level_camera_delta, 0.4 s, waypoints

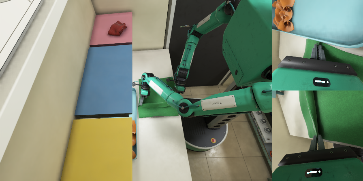R 220 984 468, -22 71 -67, -2 68 73, 5. L -42 987 454, -29 73 -62, -3 64 77, 4. Base. Camera 1027, -7 86 50, 100 8 0

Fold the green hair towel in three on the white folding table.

R500510508496500500501 L500508508496500500502 B500500500
